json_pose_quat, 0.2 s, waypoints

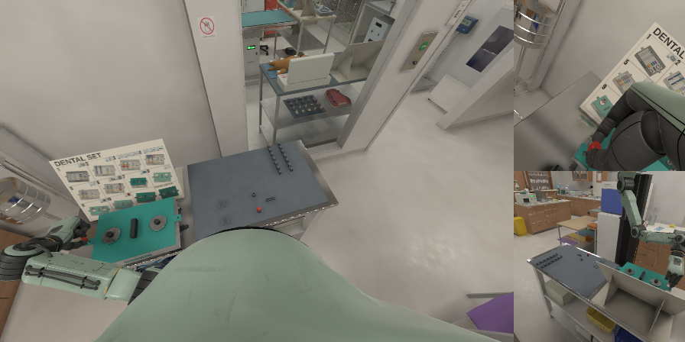R 373 628 964, 5 2 -100, 95 32 5, 2, tips 19 41 148, 22 70 150, 8 54 76, -13 51 67. Base. Camera 102 -8 1699, 57 -6 -82, -11 -99 0
{"arm": {"position": [0.373, 0.628, 0.964], "rotation": [0.015, 0.584, 0.811, 0.021], "gripper": 0.002, "thumb": [0.019, 0.041, 0.148], "index": [0.022, 0.070, 0.150], "middle": [0.008, 0.054, 0.076], "ring": [-0.013, 0.051, 0.067]}, "base": [0.000, 0.000, 0.000]}

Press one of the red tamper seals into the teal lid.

{"arm": {"position": [0.373, 0.628, 0.963], "rotation": [0.014, 0.584, 0.811, 0.019], "gripper": 0.000, "thumb": [0.021, 0.057, 0.143], "index": [0.024, 0.054, 0.144], "middle": [0.008, 0.053, 0.077], "ring": [-0.013, 0.051, 0.068]}}
